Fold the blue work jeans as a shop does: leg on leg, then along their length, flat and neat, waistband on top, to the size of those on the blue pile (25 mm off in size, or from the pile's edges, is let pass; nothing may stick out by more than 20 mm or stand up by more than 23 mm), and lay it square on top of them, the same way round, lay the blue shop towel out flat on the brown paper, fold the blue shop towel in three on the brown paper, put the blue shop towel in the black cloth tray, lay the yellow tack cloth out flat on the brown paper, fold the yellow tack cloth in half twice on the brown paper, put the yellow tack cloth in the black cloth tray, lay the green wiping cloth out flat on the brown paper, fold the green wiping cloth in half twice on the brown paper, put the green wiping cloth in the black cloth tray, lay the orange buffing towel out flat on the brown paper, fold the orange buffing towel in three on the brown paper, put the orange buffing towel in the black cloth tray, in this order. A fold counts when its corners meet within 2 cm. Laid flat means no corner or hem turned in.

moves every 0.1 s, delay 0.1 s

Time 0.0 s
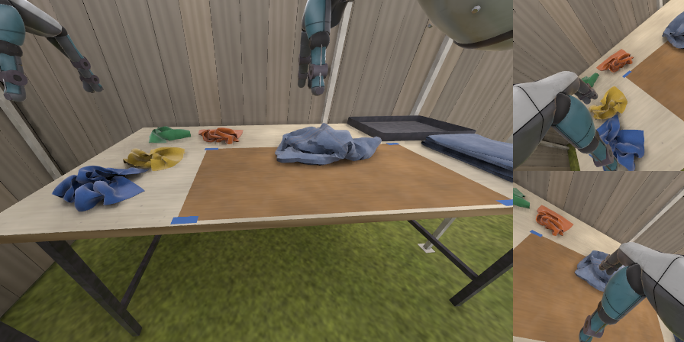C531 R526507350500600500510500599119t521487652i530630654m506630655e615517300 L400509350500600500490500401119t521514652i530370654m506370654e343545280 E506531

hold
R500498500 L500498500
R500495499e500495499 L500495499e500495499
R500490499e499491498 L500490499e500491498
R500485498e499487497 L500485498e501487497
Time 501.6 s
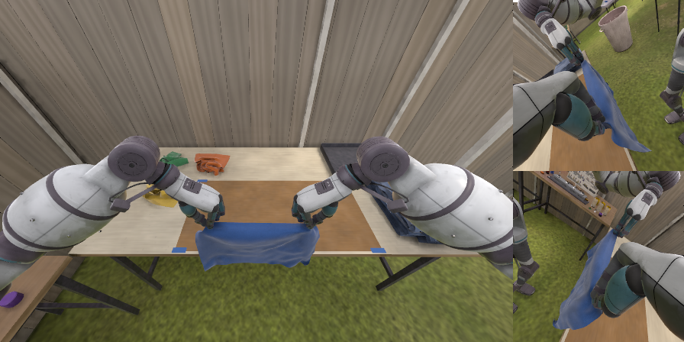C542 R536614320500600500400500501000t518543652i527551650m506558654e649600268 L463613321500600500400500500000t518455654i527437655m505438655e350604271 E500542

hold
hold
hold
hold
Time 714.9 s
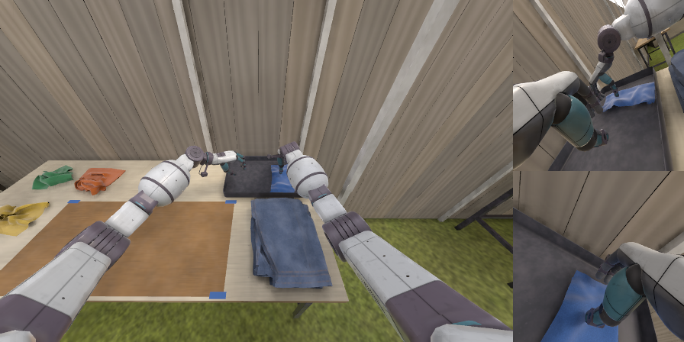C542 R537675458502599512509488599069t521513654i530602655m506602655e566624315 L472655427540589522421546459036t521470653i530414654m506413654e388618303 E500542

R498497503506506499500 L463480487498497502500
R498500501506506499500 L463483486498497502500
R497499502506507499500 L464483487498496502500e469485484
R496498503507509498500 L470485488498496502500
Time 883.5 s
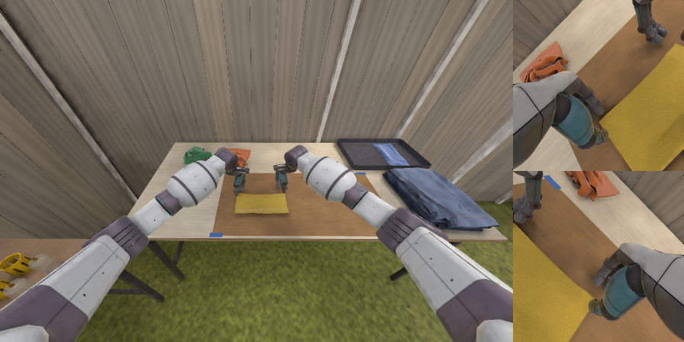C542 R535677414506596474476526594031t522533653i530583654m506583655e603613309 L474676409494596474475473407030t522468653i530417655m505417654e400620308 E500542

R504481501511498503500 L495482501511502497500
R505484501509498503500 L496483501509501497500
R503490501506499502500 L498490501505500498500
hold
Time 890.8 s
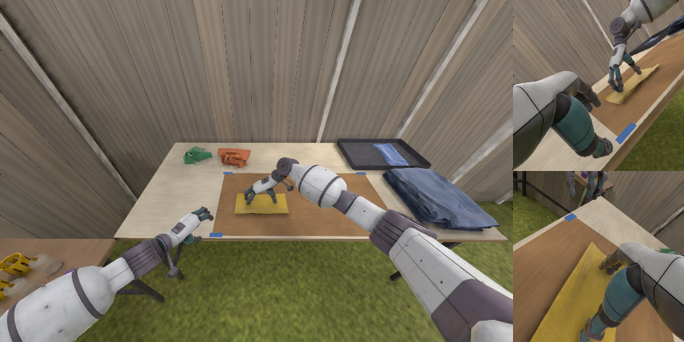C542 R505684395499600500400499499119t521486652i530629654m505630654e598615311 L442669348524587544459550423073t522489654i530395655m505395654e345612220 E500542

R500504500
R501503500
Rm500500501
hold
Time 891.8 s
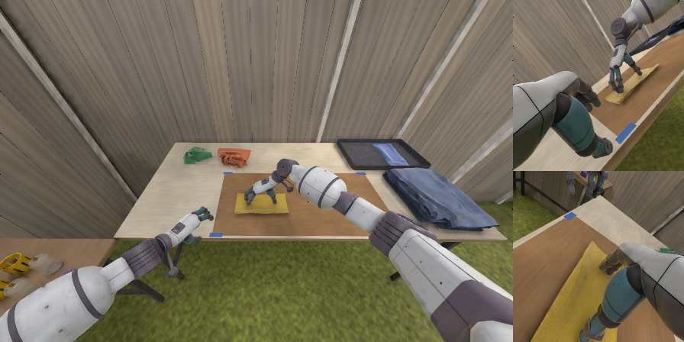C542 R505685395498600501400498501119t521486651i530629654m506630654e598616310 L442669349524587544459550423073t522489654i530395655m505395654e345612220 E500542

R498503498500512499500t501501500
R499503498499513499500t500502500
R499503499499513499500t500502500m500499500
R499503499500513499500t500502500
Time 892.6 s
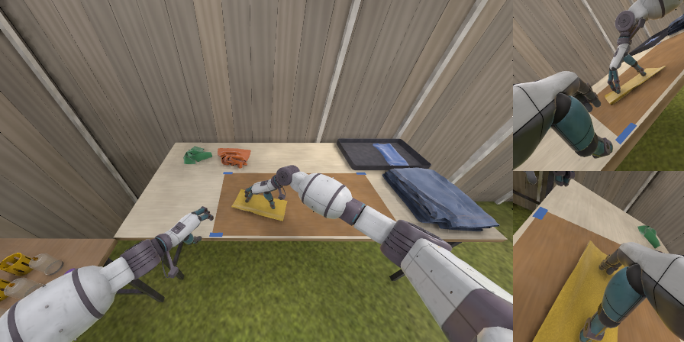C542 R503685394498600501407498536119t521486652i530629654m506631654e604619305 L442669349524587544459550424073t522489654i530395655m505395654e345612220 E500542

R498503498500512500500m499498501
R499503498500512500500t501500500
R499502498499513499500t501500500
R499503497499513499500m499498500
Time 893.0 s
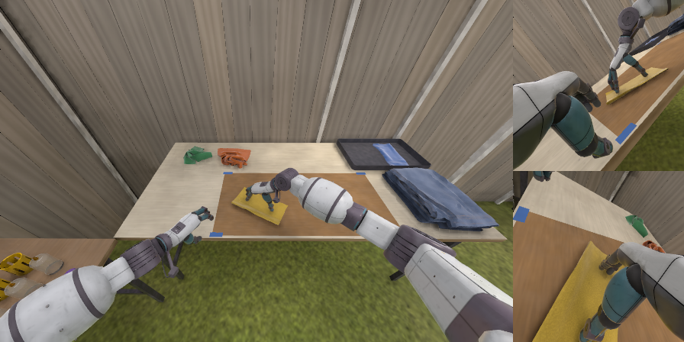C542 R502685393498600501415498553119t521486651i530629654m506631655e606620302 L442669349524587544459550423073t522489654i530395655m505395654e345612220 E500542

R499503497500513499500
R499503497500513499500m499497500
R499503497500513499500
R499503496499513499500
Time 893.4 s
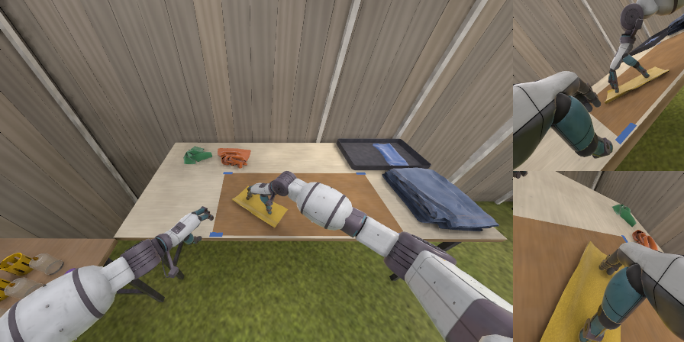C542 R501685392498600501427498568119t522486651i530629654m505630654e606624298 L442669349524587544459550423073t522489654i530395655m505395654e345612220 E500542

R499502496499513499500
R499503497500512499500
R499503497500512499500
R499502496499513499500
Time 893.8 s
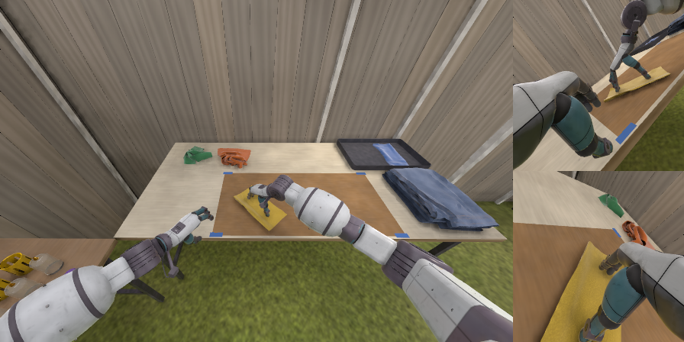C542 R501685390499600502440498580119t521486651i530629654m505630654e604628294 L442669349524587544459550423073t522489654i530395655m505395654e345612220 E500542

R499502496499513499500m500498501
R499503497499513499500t500501500
R498503496500513499500t500500501
R499503496500513499500e492509495
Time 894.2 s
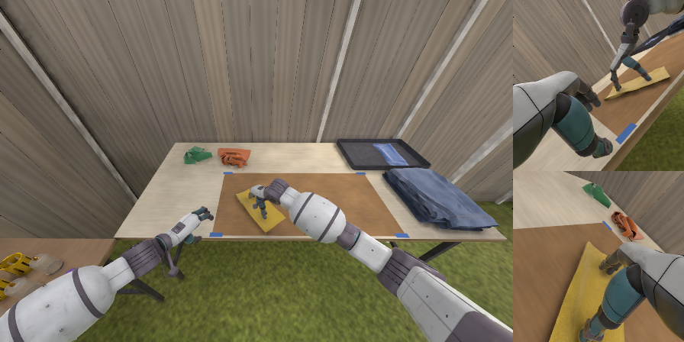C542 R500685389499600502456498590119t521487651i530629654m506630654e601633291 L442669349524587544459550423073t522489654i530395655m505395654e345612220 E500542

R500502496499513499500
R500503496499512499500
R499503496499512500500
R499503496499513500500
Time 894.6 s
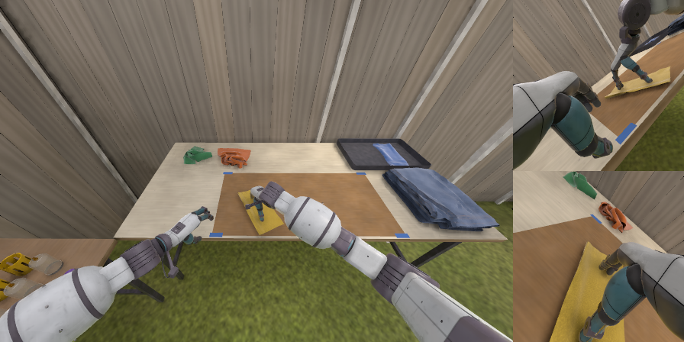C542 R499685387499600502474498596119t521486652i530629654m506630655e597637288 L442669349524587544459550423073t522489654i530395655m505395654e345612220 E500542

R499503495499513499500
R499503495499513499500m500498501
R500503496499513499500t501501500
R500503497499511499500
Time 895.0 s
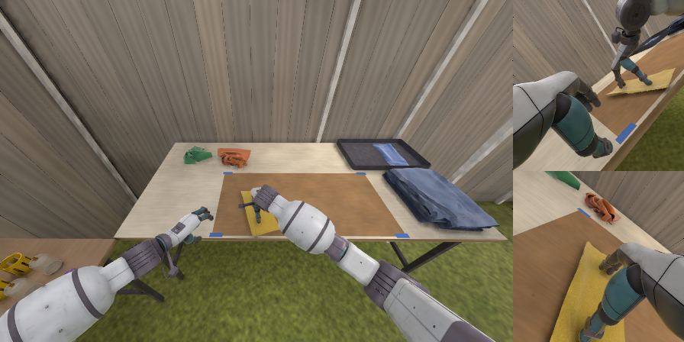C542 R499685386499600502492498600119t521486652i530629654m506631655e592641285 L442669349524587544459550423073t522489654i530395655m505395654e345612220 E500542

R500503498499507499500
Rt501500500
Rm499497500
hold
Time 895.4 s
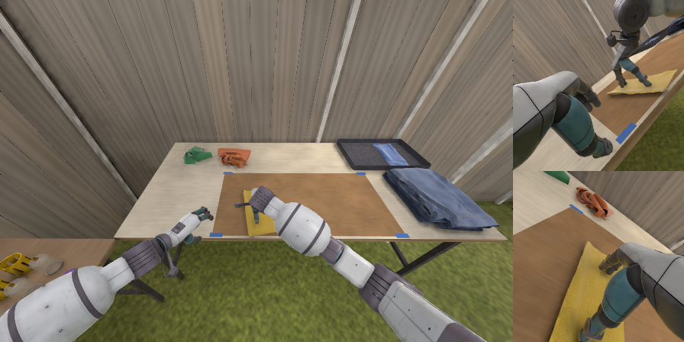C542 R499685385500600502500498600119t522487652i530629654m506631655e589643284 L442669349524587544459550423073t522489654i530395655m505395654e345612220 E500542

Rt501500499
hold
hold
Rt500501501
hold
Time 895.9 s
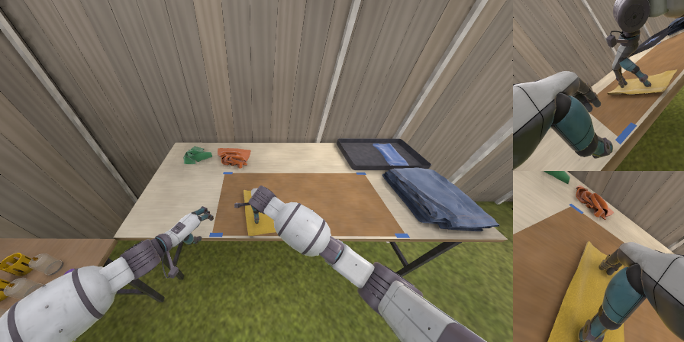C542 R499685385500600502500498600119t523487651i530629654m506630654e589643285 L442669349524587544459550423073t522489654i530395655m505395654e345612220 E500542

Rt499501501
Rt499499500m499499501
hold
hold
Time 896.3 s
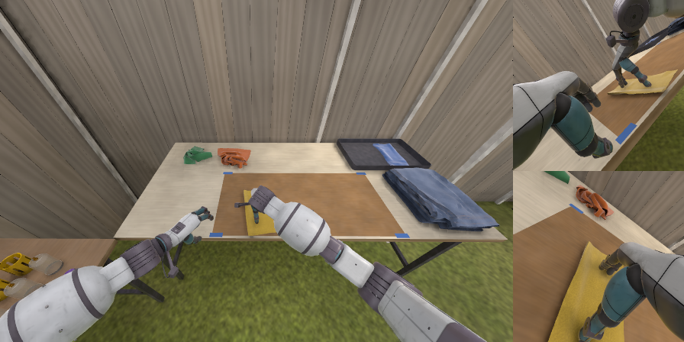C542 R499685385500600502501498600119t522487652i530629654m505630655e588643285 L442669349524587544459550423073t522489654i530395655m505395654e345612220 E500542

Rt499499500
Rm500499500
Rt499499499
hold
Rt500500499
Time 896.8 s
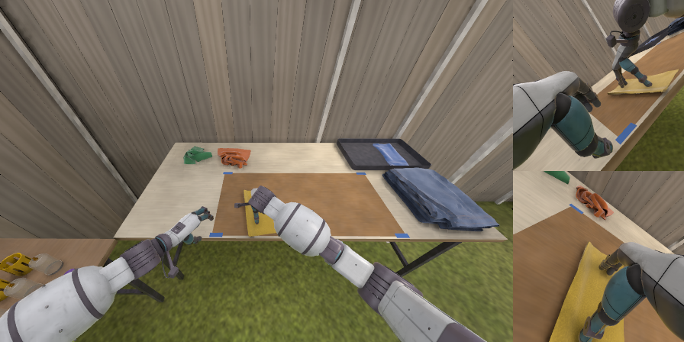C542 R499685385500600502500498600119t521486652i530629654m505630655e589643285 L442669349524587544459550423073t522489654i530395655m505395654e345612220 E500542

R500502497499503500500t501500500
R499502495499506500500
R499502494499507500500t501501501
R499502494499507500500t500501501
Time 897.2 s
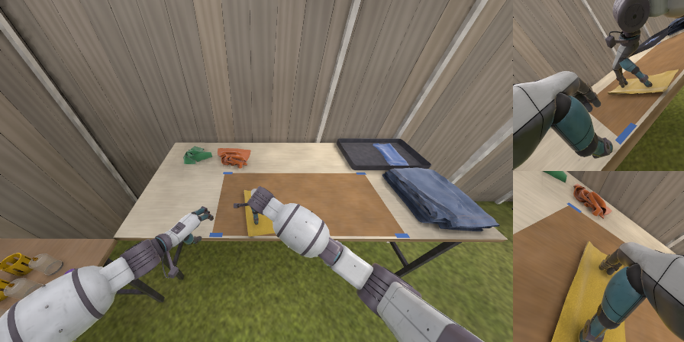C542 R498685384500600502505498600119t521485651i530629654m506631654e587644284 L442669349524587544459550423073t522489654i530395655m505395654e345612220 E500542

R499502494499507500500
R499502493499506500500m500498501
R499502492
R499502491
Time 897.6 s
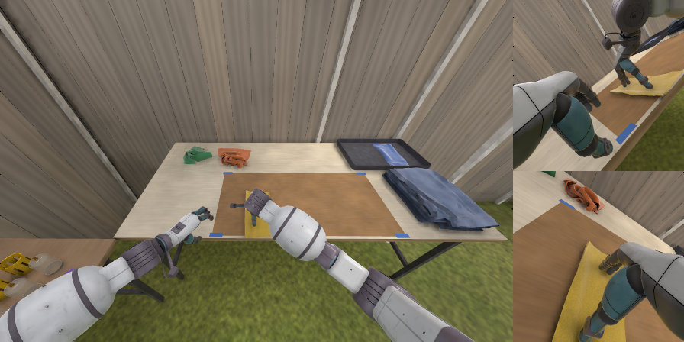C542 R498685381500600502514498599119t521486652i530629654m506631654e584646282 L442669349524587544459550423073t522489654i530395655m505395654e345612220 E500542

R499503491
R500503491m501497500e503500497
R500503490
R500503491
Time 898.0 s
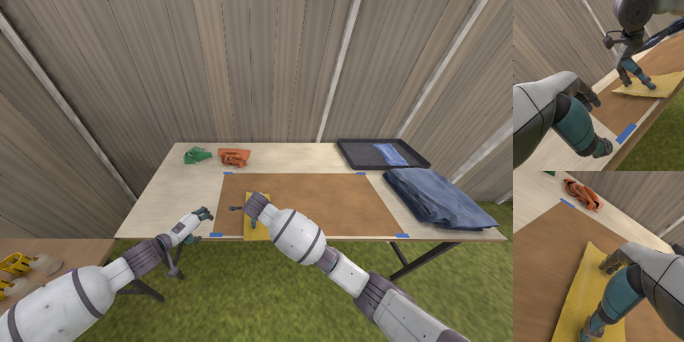C542 R498685378501600502515498599119t521486652i530629654m506631655e585647280 L442669349524587544459550423073t522489654i530395655m505395654e345612220 E500542

R499503494
L500500500
hold
Rm499497501
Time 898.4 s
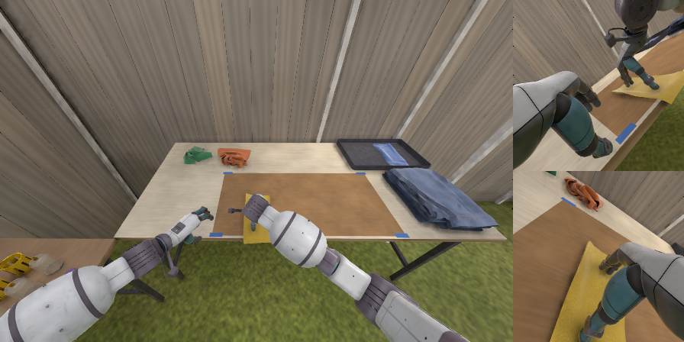C542 R497685376501600502515498599119t521486652i530629654m506630654e585647279 L442669349524587544459550423073t522489654i530395655m505395654e345612220 E500542

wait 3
R501500500t501499500
R501498500
R500496500
R500495500
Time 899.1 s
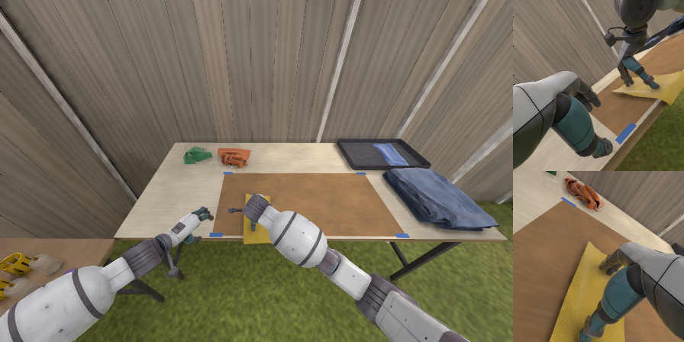C542 R497684375501600501515499599119t522486652i530629654m505628655e586647279 L442669349524587544459550423073t522489654i530395655m505395654e345612220 E500542

R500496500t500501500m500502499
hold
hold
hold
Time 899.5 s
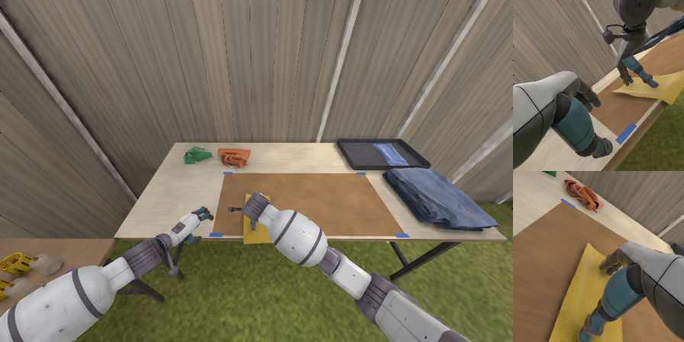C542 R497683375500600501515499599119t522486652i530629654m505629654e585647280 L442669349524587544459550423073t522489654i530395655m505395654e345612220 E500542

R509488493504495500500t499505501i500498500m500498500 L511503497502499499500
R519475485509489500500t499509502i500495501m500494500 L523505494503498498500
R524470481510487500500t499511501i500492500m500491500e549487485 L529505492504498498500
R523473481510487500500t500512501i500491500m500489500 L529504493505498499500
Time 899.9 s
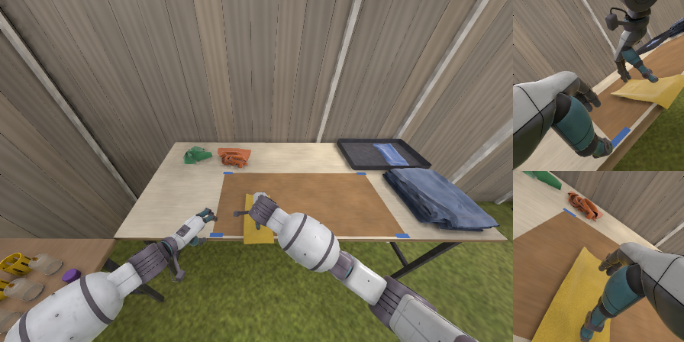C542 R503676372500600510505490599114t521492653i530625654m505626654e594646276 L449670347525585547462553424073t522489654i530395655m505395654e350619216 E500542

R520485479512488501500i500490500m500489500 L525507493504498498500e530530482
R516498475513490502500i500490500m500489500 L521510491504498498500
R514506471514491503500t500501498i500489500m500489500 L520510490504499498500
R515507470515491503500t500504499i500494500m500495500 L521509490505499498500
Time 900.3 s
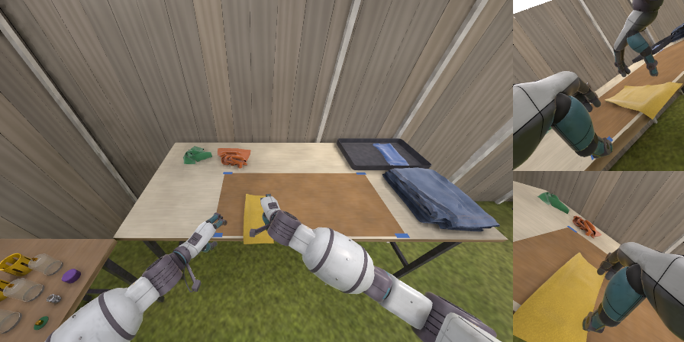C542 R510670362496596528489472595090t521503654i530612654m506612654e613640265 L459673343526581553465558427073t522489654i530395655m505395654e363632208 E500542

R516508469515492503500t500508499i500494500m500495500e535488454 L521509491505499498500
R516509470514492503500t500503500m500499500 L522511490504499498500
R514509471514492504500t500510500i500490500m500494500 L521511491504498498500
R512511472515493504500t500502500i500499500m500498500 L520512492504498497500
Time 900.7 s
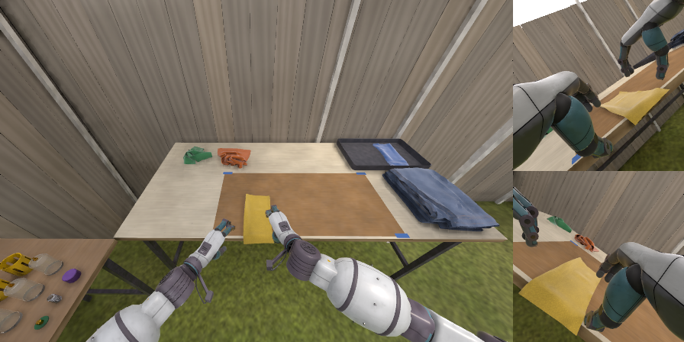C542 R516672351488587547479451585078t522508653i530605654m506607654e627636246 L468677340527577558468564431073t522489654i530395655m505395654e378641198 E500542

R506517477514496507500t500505500i500498500 L519513495505496494500
R501524484512500511500t500498500i500504500e482517446 L518516499505494490500
R498527488510502512500 L517517500505493489500
R498526489510503512500e470520456 L516516501505493490500
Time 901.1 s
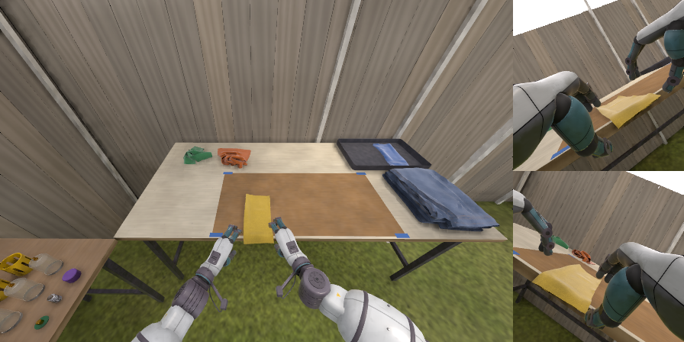C542 R518679343476575562483434573072t522512653i530603654m506605654e628637224 L477683339532569565480572434073t522489654i530395655m505395654e401650186 E500542

R498527489510503512500e477514473 L516517500504494490500
R497527489510503512500 L516517500505494490500
R497520492508502509500 L512514500503495492500
R498509496 L506507500501497496500
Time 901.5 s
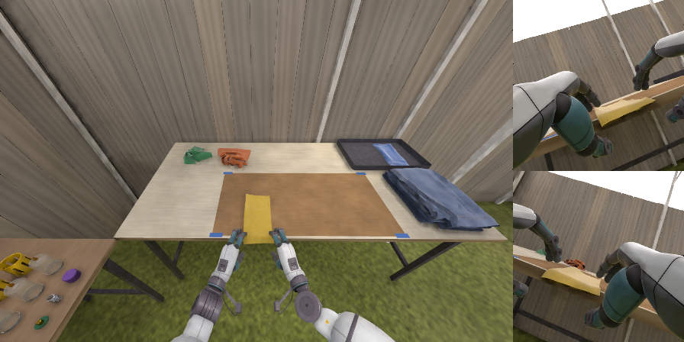C542 R517689339467560573499422563074t521511653i530605654m506605654e618644211 L484690339535559573498578438073t522489654i530395655m505395654e431655178 E500542

L501501501
hold
hold
R500501499
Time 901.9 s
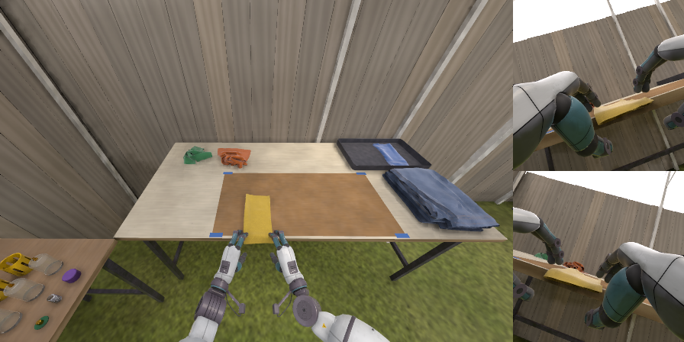C542 R516690339466558574500421561074t521511653i530605654m506605654e617645211 L484690339535558574500579438073t522489654i530395655m505395654e438655177 E500542

hold
L501500500
hold
hold
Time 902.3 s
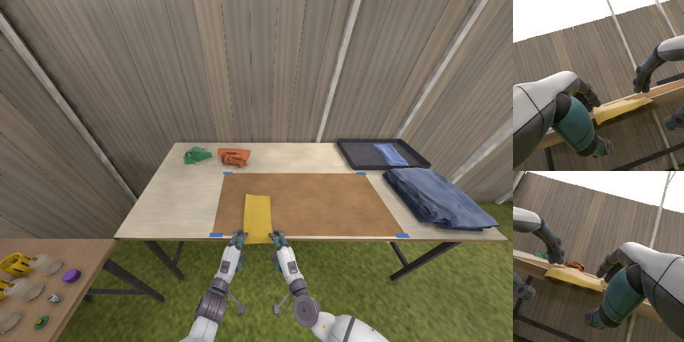C542 R516690338466558574500421562074t521511653i530605654m506605654e617645210 L485690339535558574500579438073t522489654i530395655m505395654e438655177 E500542

R500500501 L500500501
R498500506 L502500505
R496500511 L504500510
R495500512 L504500513
R496499512 L504500513
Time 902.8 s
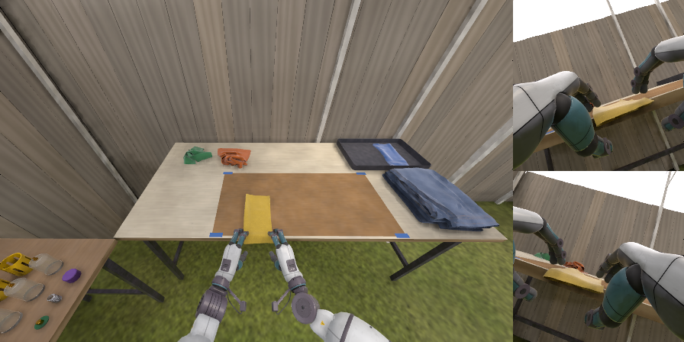C542 R515690341466558574500421561074t521511653i530605654m506605654e616646212 L485690341535558574500579438073t522489654i530395655m505395654e438656179 E500542

R498497512 L503498512
R500495512 L501496511
R500495511 L499495511
R500493510 L499493510
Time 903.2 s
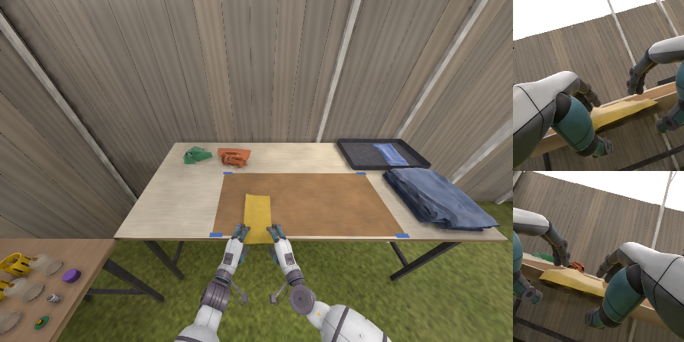C542 R514689346466558574500421562074t521511653i530605654m506605654e614647215 L487690347535558574500579438073t522489654i530395655m505395654e438658184 E500542

R500491506 L500491505
R500488502 L500489501
R500487499 L500487499
R500487498 L500487498
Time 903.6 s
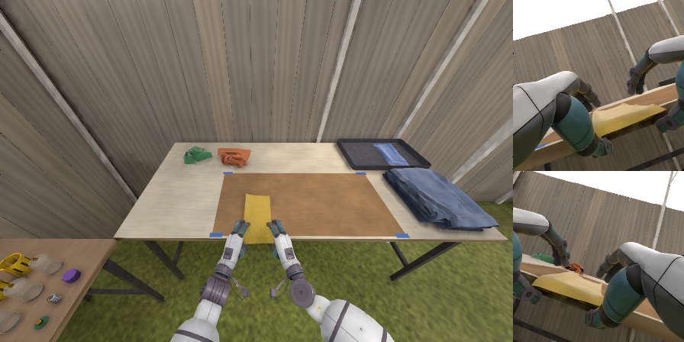C542 R514686349466558574500421562074t521511653i530605654m506605654e613648216 L487686349535558574500579438073t522489654i530395655m505395654e436659186 E500542

R500492499 L500492498
hold
hold
hold
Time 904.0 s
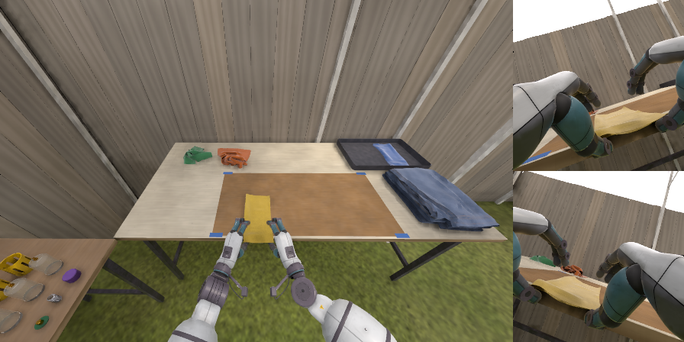C542 R515682349466558574500421562074t521511653i530605654m506605654e614647215 L486682349535558574500579438073t522489654i530395655m505395654e435658185 E500542

hold
hold
R500503497t500504500i500496500m500497500 L500503498t500495500i500502500m500503500
R500506494t500506500i500494500m500495500 L500506495t500493500i500503500m500505500
R500506494 L500505495
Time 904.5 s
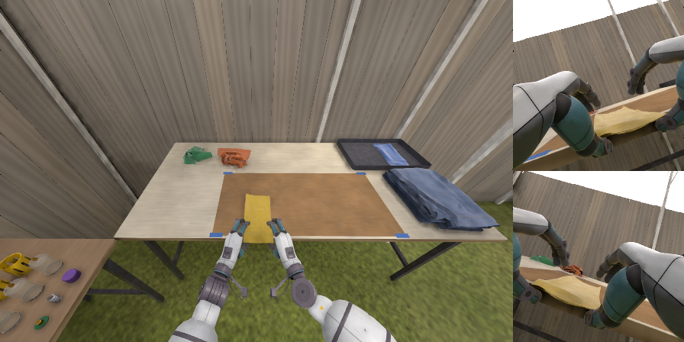C542 R515683348466558574500421562071t522512653i530603654m506603654e614647215 L486683348535558574500579438070t522487654i530396655m505397654e435658185 E500542

R500503496t500504500i500495500m500495500 L500502496t500496500i500503500m500505500
R500503497t500504500i500495500m500495500 L500502497t500497500i500504500m500505500
R500503497i500495500m500495500 L500503497t500497500m500505500
R500503497t500504500i500495500m500495500 L500503497t500497500i500505500m500505500
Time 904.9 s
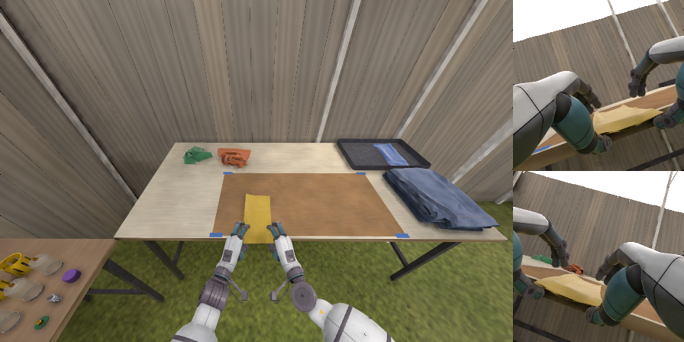C542 R514685346466558574500421562058t522518653i530596654m506597654e614647214 L486684346535558574500579438059t522481654i530400655m505403654e436658183 E500542

R500502497t500504500i500495500m500495500 L500502497t500496500i500505500m500505500
R500503497t500504500i500495500m500495500 L500503497i500506500m500505500
R500503497t500504500i500495500m500495500 L500503497t499496500i500506500m500505500
R500503497t500504500i500495500m500495500 L500503497t499496500i500507500m500505500
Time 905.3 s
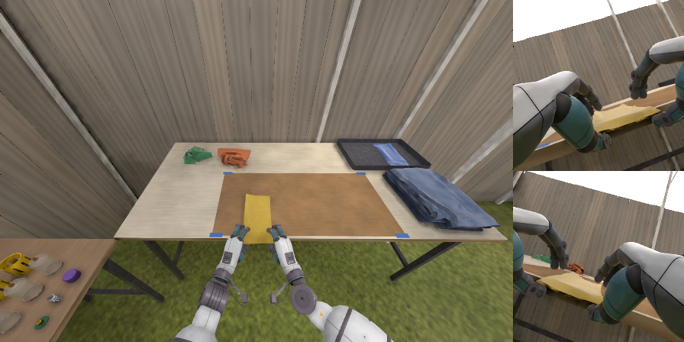C542 R514686345466558574500421562048t522522653i530590654m506591654e614647213 L486686345535558574500579438049t522477654i530406655m505409654e437657182 E500542

R500502497t500504500i500495500m500495500 L500502497t500496499i500507499m500505500
Rt500504500i500495500m500495500 L500502498t500495500i500507500m500505500
Rt500504500i500495500m500495500 Lt500495500i500507500m500505500
Rt499505500i500495500m500495500 Li500505500m500505500
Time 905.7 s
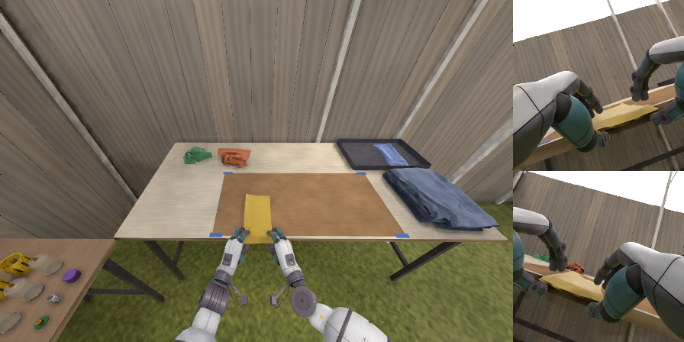C542 R514687344466558574500421562037t522527653i530584654m506585654e615647212 L487686344535558574500579438037t521472653i530415655m505415654e437657181 E500542

Rt499505500i500495500m500495500 Lt500495500i500507500m500505500
Rt500505500i500495500m500495500 Lt500495500i500506500m500505500
Rt500505500i500495500m500495500 Lt500495500i500506500m500505500
Rt500505500i500495500m500495500 Lt500495500i500507500m500505500
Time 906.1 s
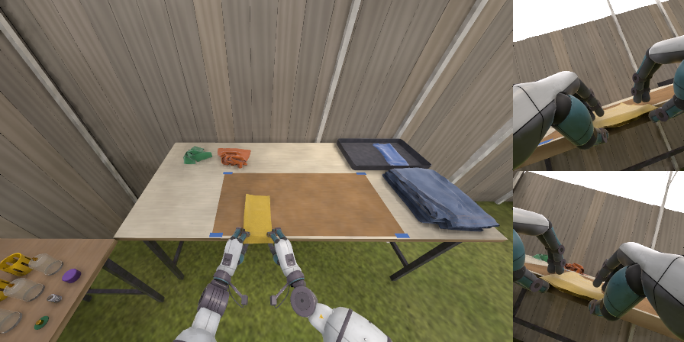C542 R514687344466558574500421562026t521532653i530578655m506579654e615647212 L486687344535558574500579438024t521467653i530423655m506421654e437657181 E500542

Rt500505500i500495500m500495500 Lt500495500i500507500m500505500
Rt500505500i500495500m500495500 Lt500495500i500507500m500505500
Rt500505500i500495500m500495500 Lt500495500i500507500m500505500
Rt500505500i500495500m500495500 Lt500494500i500507500m500505500
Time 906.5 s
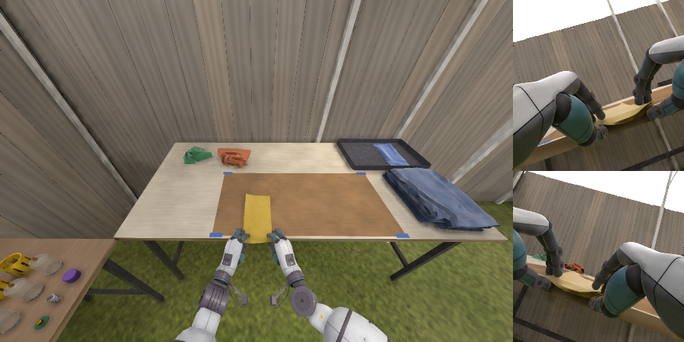C542 R514687344466558574500421562014t522538653i530572655m506573654e615647212 L486687344535558574500579438012t522461654i530431655m506428655e437657181 E500542

Rt500505500i500495500m500495500 Lt500494500i500507499m500505500
Rt500505500i500494500m500495500 Lt500494500i500506499m500505500
Rt500506500i500494500m500495500 Lt500494500m500501500
Rt500506499i500494499m500494499 Lt500493499i500504499
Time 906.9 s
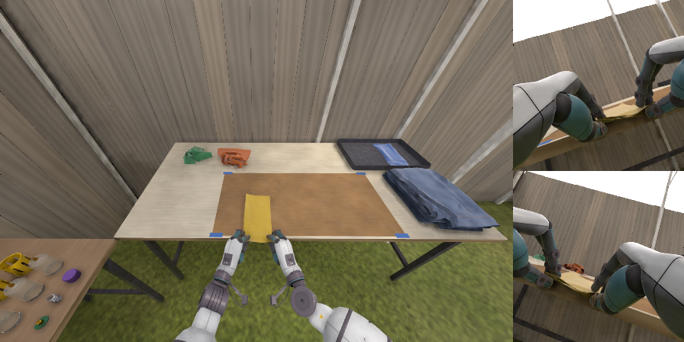C542 R514686344466558574500421562004t522543654i530566655m506568655e615647213 L486686344535558574500579438002t522456654i530436655m505432655e437657181 E500542

Rt500507499i500495499m500499499 Lt500495499i500504499m500503499
Rt500507500 Lt500490497i500507498m501505499
Rt500508498i499494498m501495498 Lm501505498
Rt500508497i499492497
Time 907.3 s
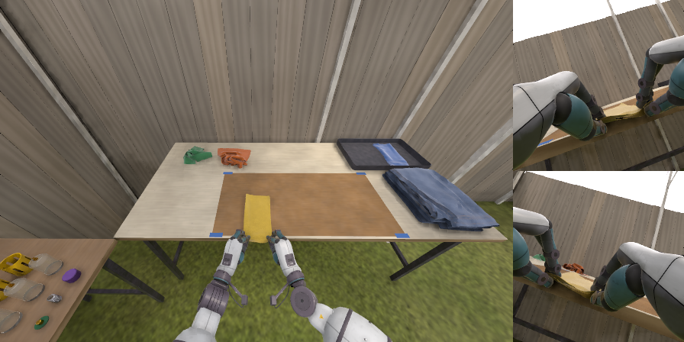C542 R514686344466558574500421561000t522546655i530565656m506568655e615647213 L486686344535558574500579438001t522455654i530436655m506432656e437657181 E500542

Rt501509497m500492498 Li499508497
Rt501509497
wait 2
L500501500
hold
Lt500491497
hold
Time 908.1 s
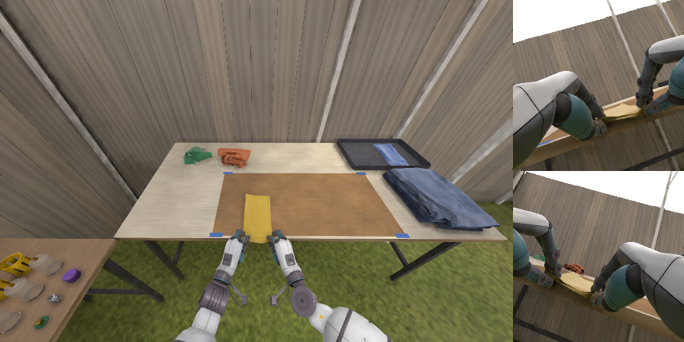C542 R514686344466558575500421561000t521546654i530564655m505566656e615647213 L486686344535558574500579438000t522455654i530436655m506433655e437657181 E500542

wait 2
Lt500490497i499509497m500505498
Lt501489497
Lt501490497
Lt501490497i500508497
Lt501489497
Lt501488497i500508497
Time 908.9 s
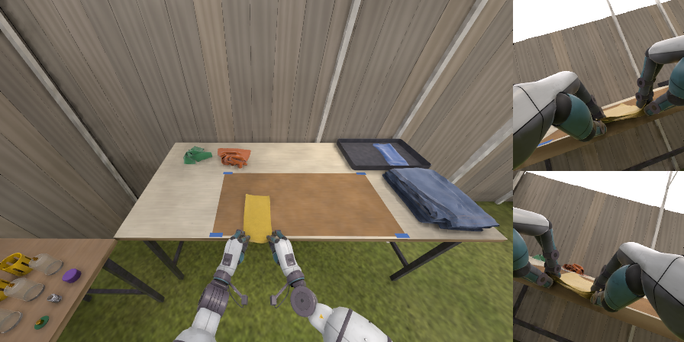C542 R514686344466558575500421561000t521546654i530564655m505566656e615647213 L487686344535558574500579438000t521456654i530437655m506433655e437657181 E500542

Lt500490497i499506498m500503499
hold
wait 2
R501495499497500500500 L500494500498500500500
R501488499495500500500 L500488500496500500500
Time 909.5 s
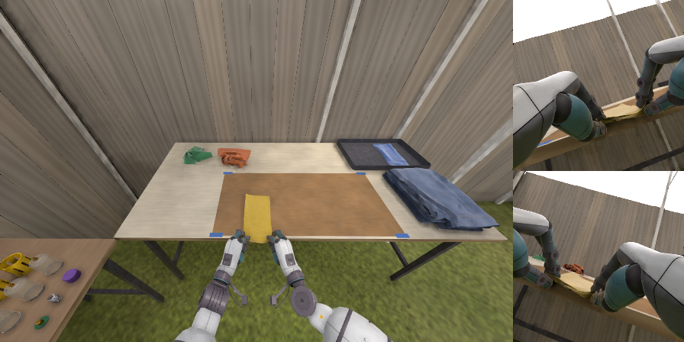C542 R514686344466558574500421562000t521546654i530564655m505566656e615647213 L486686344535558574500579438000t521456654i530437655m506433655e437657181 E500542

R501485505494501500500t501510497i500492497 L500484505493500500500t501489497m500503499
R500487510492500500500t501511497i500491497 L500485510491500500500t501488497i500507497
R500487514491500500500t501512497 L499487514491500500500t501487496i500508497m500502499
R500488514490500500500t501513496i499490496m501496498 L500489514491500500500t501486496i499509497m500502499e469503527
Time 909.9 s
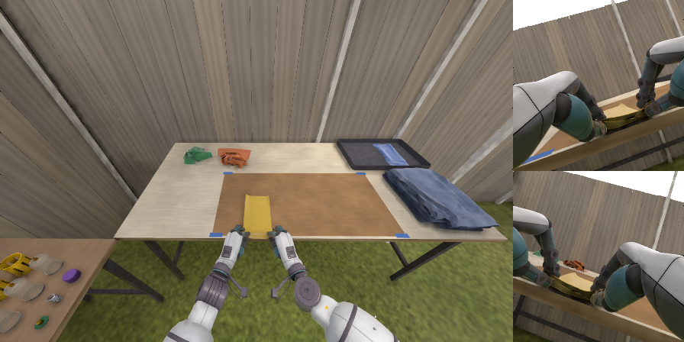C542 R515680346466565568500428569000t521546654i531564655m505563655e615646212 L487680347535566567500571430000t521456654i530438655m506436654e429657185 E500542

R500487513490500500500t501514496 L500488513491500500500
R500487513491500500500i499489496 L499487513491500500500t502484496i499509497m500502499
R500488513491500500500t502515496m500495498 L499488513490500500500t502484495i499511496
R501488513490500500500t502516495i498487496 L500487513490501500500t502483495m500503499
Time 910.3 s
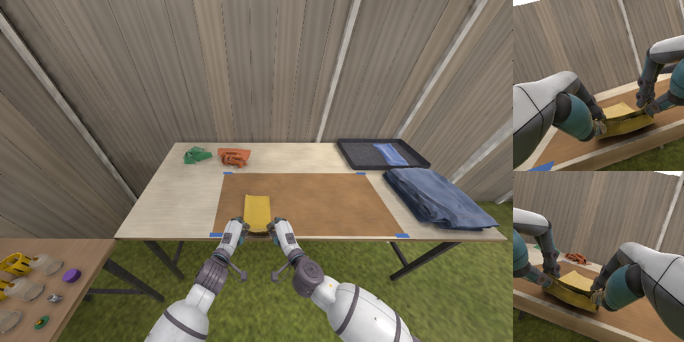C542 R514675352466574558501438579000t521547654i531564655m506563655e621643224 L486675352535574557500561421000t521455654i530437655m506436654e416659197 E500542

R501488513490500500500t502517494i498487495m500495497e516485537 L500487514491501500500t502482494i499512495
R501488514490500500500t502519494m501494497 L500487514491500500500t503481494i500513495m501503498
R500487514490500500500t503520493i499487495 L499487514490500501500t503480493m501504498
R500486514490499500500t503521493i499486495 L499487514490500501500i499515494
